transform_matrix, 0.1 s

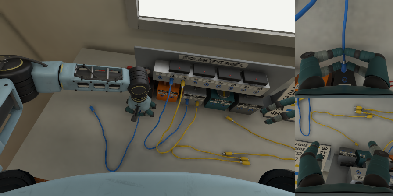R 302 -451 191, 0 0 -100, 0 100 0, 112, tips 19 -66 131, 19 66 131, -19 66 131, -19 -66 131. L 385 27 41, -1 0 -100, 20 98 0, 0, tips 19 7 107, 19 -8 107, -19 -12 107, -19 12 107. Base. Head 0 60. Camera 120 -2 617, 50 0 -86, 0 -100 0
right matrix: -1.000 -0.002 -0.001 0.302 -0.002 1.000 0.001 -0.451 0.001 0.001 -1.000 0.191; gripper: 0.112; thumb: 0.019 -0.066 0.131; index: 0.019 0.066 0.131; middle: -0.019 0.066 0.131; ring: -0.019 -0.066 0.131
left matrix: -0.979 0.205 -0.011 0.385 0.205 0.979 0.001 0.027 0.011 -0.001 -1.000 0.041; gripper: 0.000; thumb: 0.019 0.007 0.107; index: 0.019 -0.008 0.107; middle: -0.019 -0.012 0.107; ring: -0.019 0.012 0.107
base: 0.000 0.000 0.000
head: -0.002 1.040

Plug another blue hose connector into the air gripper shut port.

right matrix: -1.000 -0.002 0.000 0.302 -0.002 1.000 0.000 -0.451 0.000 0.000 -1.000 0.191
left matrix: -0.980 0.200 -0.016 0.385 0.200 0.980 -0.019 0.027 0.012 -0.022 -1.000 0.043; thumb: 0.019 -0.001 0.101; index: 0.019 0.005 0.097; middle: -0.019 0.001 0.098; ring: -0.019 -0.001 0.097
